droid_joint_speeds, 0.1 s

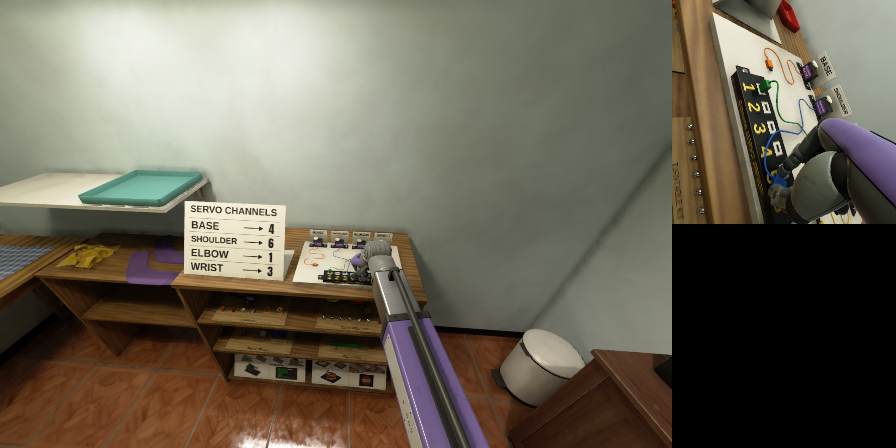R joints -22 95 106 4 -60 -30, 680 272 51, 12 -21 -97, 69 72 -7, 0, tips 15 39 122, 16 63 122, 6 34 80, -8 30 72, -17 31 65. Torso joints 555. Base. Camera 42 196 705, 81 23 -55, 27 -96 0

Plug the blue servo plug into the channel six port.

[-0.42, -0.10, -0.017, -1.64, -0.08, 1.57, 1.00, 0.000, 0.000, 0.000, 0.000, 0.000, 0.000, 0.000, 0.000, 0.000, 0.000, 0.000, 0.000, 0.000, 0.000, 0.000, 0.000, 0.000, 0.000, 0.00]
